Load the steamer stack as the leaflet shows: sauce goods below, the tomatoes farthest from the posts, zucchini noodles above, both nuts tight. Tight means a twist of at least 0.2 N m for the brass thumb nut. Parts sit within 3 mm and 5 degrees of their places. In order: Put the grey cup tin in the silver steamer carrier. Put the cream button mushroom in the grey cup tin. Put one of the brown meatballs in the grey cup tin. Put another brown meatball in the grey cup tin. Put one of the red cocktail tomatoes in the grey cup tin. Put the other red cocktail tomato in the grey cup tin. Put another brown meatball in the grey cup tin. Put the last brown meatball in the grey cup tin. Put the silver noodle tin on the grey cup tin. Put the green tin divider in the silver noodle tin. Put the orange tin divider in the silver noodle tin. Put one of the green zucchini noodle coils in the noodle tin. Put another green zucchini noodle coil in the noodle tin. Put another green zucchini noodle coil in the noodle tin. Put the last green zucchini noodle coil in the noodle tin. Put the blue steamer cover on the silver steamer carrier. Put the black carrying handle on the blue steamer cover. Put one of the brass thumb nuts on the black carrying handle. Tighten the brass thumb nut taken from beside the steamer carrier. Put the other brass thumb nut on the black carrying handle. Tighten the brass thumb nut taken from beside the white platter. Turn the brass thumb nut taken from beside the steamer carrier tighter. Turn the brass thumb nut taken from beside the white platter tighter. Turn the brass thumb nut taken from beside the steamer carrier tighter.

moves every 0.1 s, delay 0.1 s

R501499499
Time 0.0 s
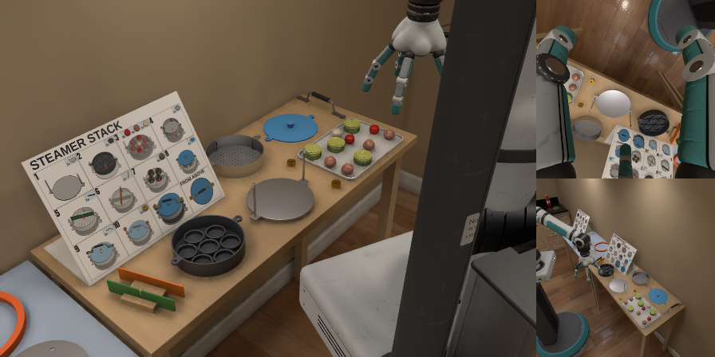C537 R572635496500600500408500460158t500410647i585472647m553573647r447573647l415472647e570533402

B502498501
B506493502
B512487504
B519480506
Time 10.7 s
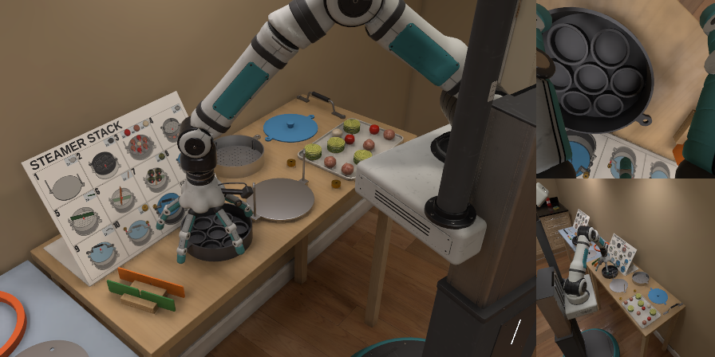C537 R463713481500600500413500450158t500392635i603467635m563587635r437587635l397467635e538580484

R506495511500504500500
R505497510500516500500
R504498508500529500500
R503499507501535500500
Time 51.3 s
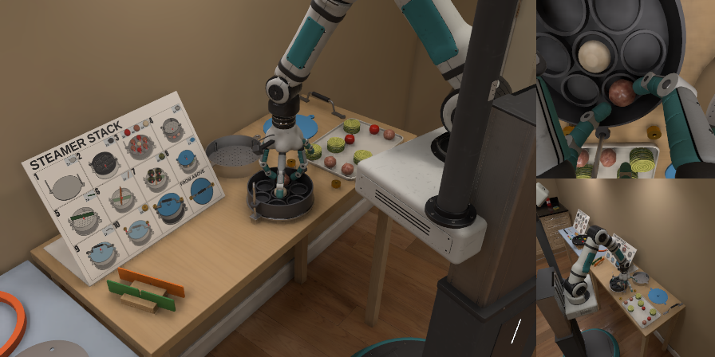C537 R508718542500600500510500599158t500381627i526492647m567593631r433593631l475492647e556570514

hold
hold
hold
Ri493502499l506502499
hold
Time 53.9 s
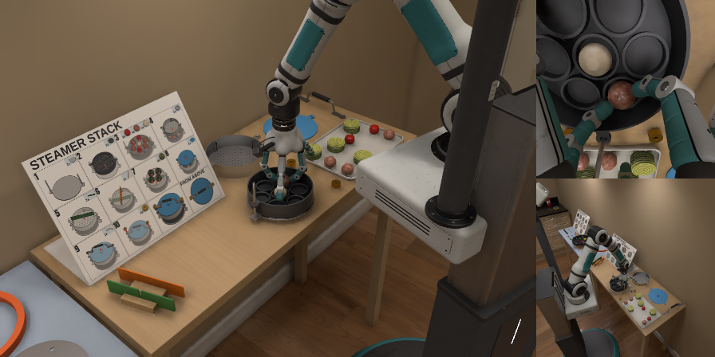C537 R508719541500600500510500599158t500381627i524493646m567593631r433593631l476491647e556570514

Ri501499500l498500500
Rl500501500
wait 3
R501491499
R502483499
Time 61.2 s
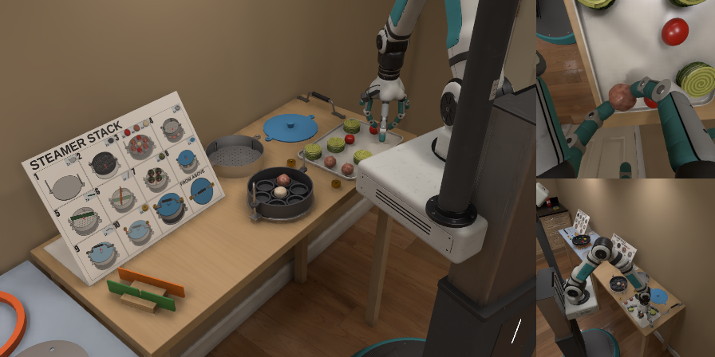C537 R579708593500600500524500597158t500381627i521494648m567593631r433593631l479494648e592563530

R470470467500516500500
R468474466499516501500
R467479465499516501500
R466486464499517500500
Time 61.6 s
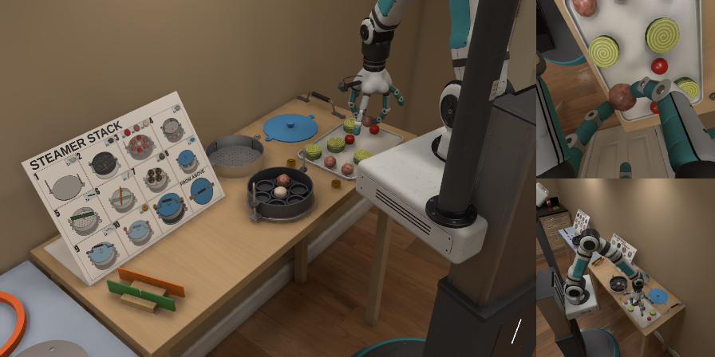C537 R565696578500600501547499588158t500381627i521494648m567593631r433593631l479494648e591556514

R465492462499518500500
R464496462500518501500
R464499462500517501500
R463500462499517501500
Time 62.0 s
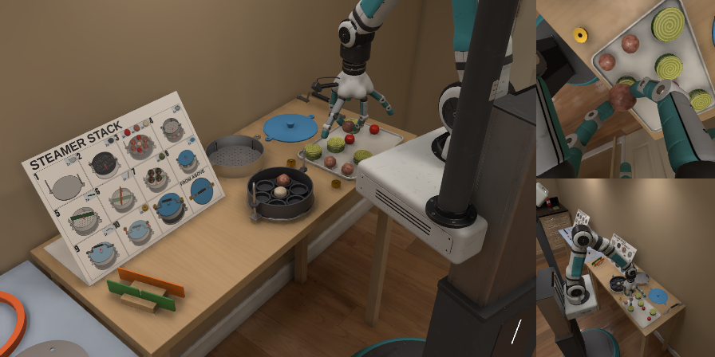C537 R549693562501600501569499572158t500381627i521494648m567593631r433593631l479494648e588554506

R463500462499517501500
R464500462499517501500
R465500462499516501500
R467503465499514501500
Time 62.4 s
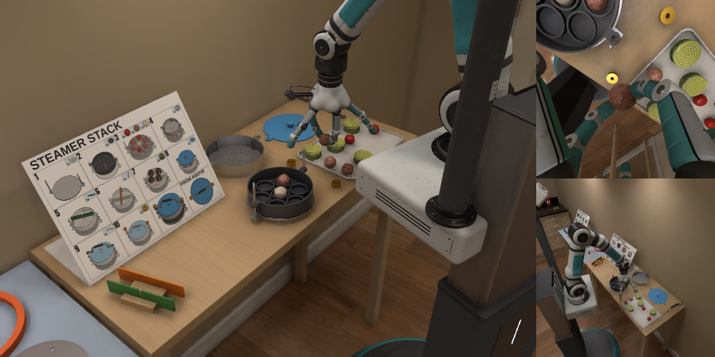C537 R533693545501600501585499552158t500381627i521494648m567593631r433593631l479494648e584554501

R471507470499513501500
R478515477499511501500
R485523484500509501500
R492529492500509501500
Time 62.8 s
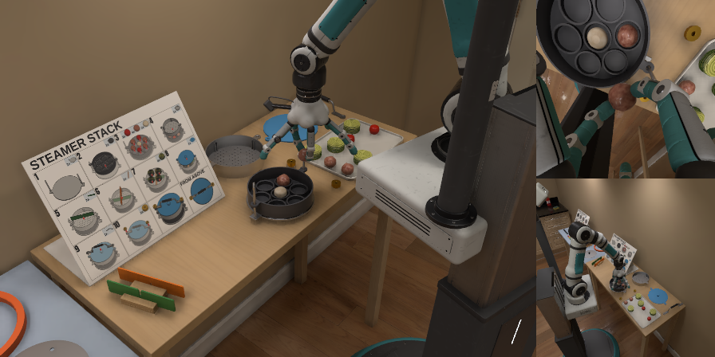C537 R521698533501600500594499535158t500381627i521494648m567593631r433593631l479494648e575557502

R497531497500508501500
R500528500500505501500
R502523500500503501500
R502516500
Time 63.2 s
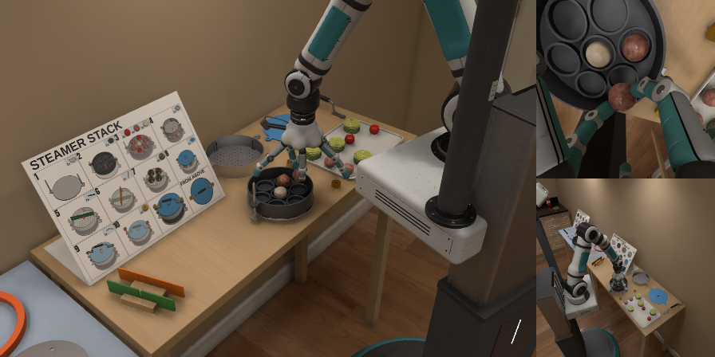C537 R519711531500600500597500526158t500381627i521494648m567593631r433593631l479494648e565562507

R502511500
R501505500500500500500
hold
hold
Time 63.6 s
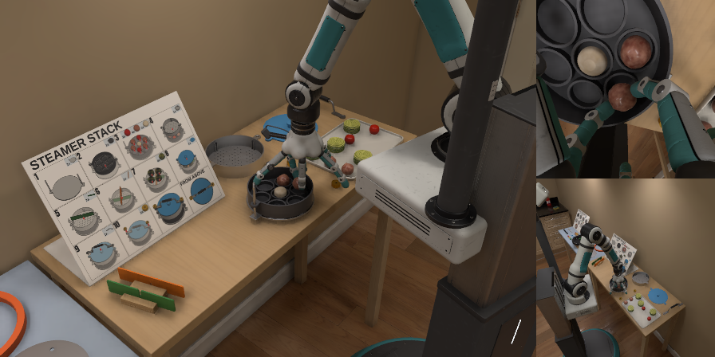C537 R519716532500600500597500525158t500381627i521494648m567593631r433593631l479494648e563564508

hold
hold
R502499500
hold
R502499500
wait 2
R502503500
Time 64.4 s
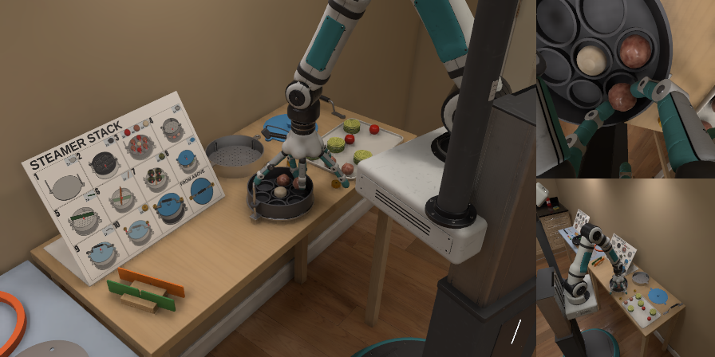C537 R520715532500600500597500525158t500381627i521494648m567593631r433593631l479494648e563564508

R502506500
R501506500
R501505500
hold
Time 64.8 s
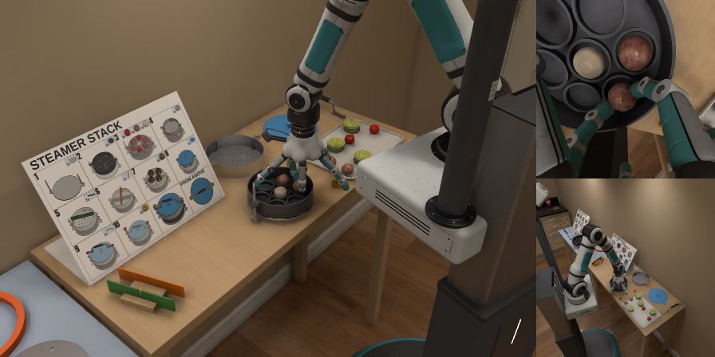C537 R520718532500600500597500525158t500381627i521494648m567593631r433593631l479494648e561565509

hold
hold
Ri503499500l497499500
Ri504499500l496499500
Ri506498500l494498500
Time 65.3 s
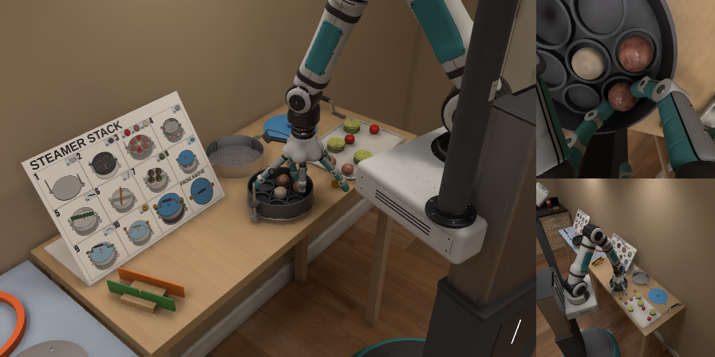C537 R520719532500600500597500525158t500381627i523493648m567593631r433593631l477493648e561565509

Ri504499500l496499500
Ri501499499l499499499
Rl501500499
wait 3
R501493499
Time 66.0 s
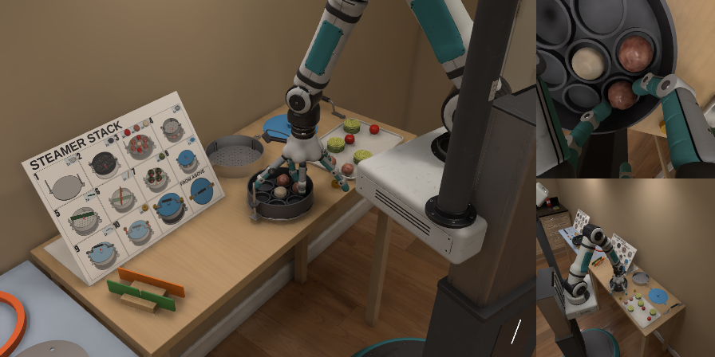C537 R520718532500600500597500525158t500381627i525492647m567593631r433593631l475492647e561565509

R501485499
R502476500500499500500
R502469500500497500500
R501464500500494500500
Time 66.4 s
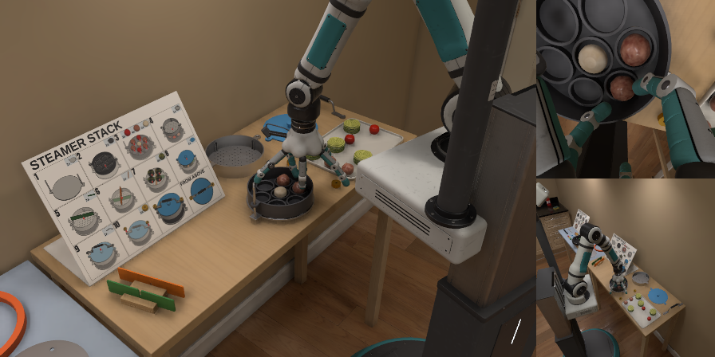C537 R520711532500600500597500526158t500381627i525492647m567593631r433593631l475492647e568560505

R501464501500493499500
R504469505500494499500
R508477511500495499500
R513487520500494499500
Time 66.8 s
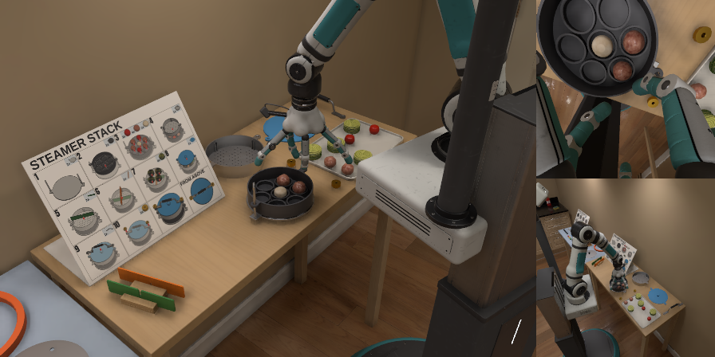C537 R521697533501600501594499535158t500381627i525492647m567593631r433593631l475492647e578556501

R518494528500492499500
R523498536500491499500
R526499541501490499500
R528499543501489499500
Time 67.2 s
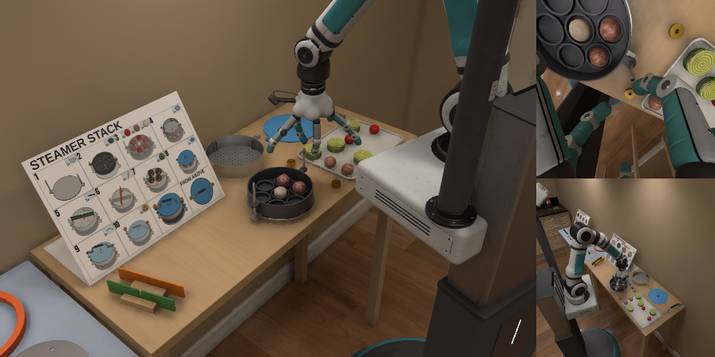C537 R529694547502600501589498546158t500381627i525492647m567593631r433593631l475492647e581556505

R528499543501488499500
R528500544501488499500
R528502543502488499500
R527507542502489499500
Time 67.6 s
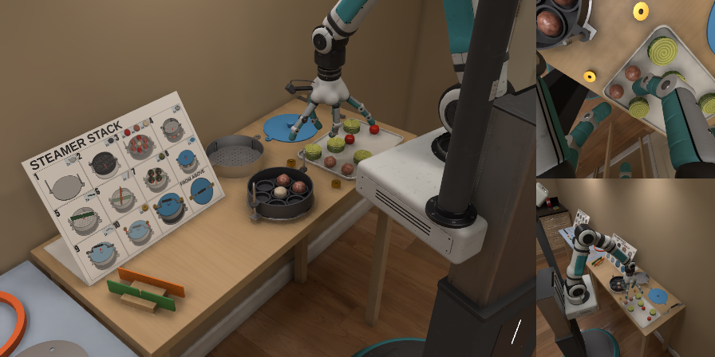C537 R540694566503600502579497562158t500381627i525492647m567593631r433593631l475492647e583557513

R526515540502489498500
R525522538502489498500
R523526535501490499500
R520526531501492500500
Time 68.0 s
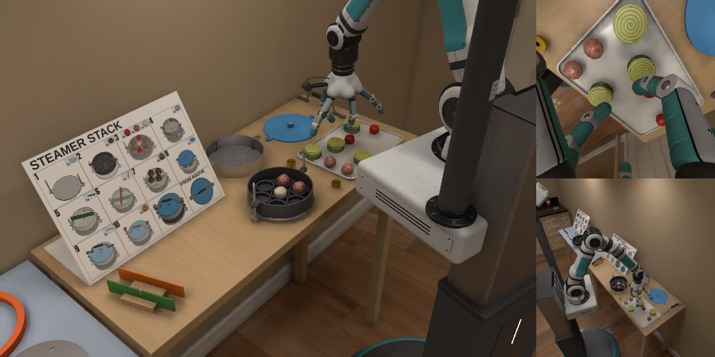C537 R551702584504600504567494574158t500381627i525492647m567593631r433593631l475492647e582563526

R518523527502493500500
R515520521502495499500
R511517515501497499500
R506514509501498500500
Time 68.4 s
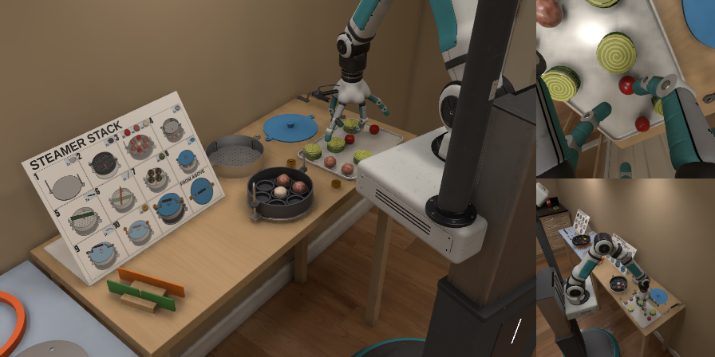C537 R558712595504600505560493580158t500381627i525492647m567593631r433593631l475492647e581569536

R503510504
R502505501
hold
hold
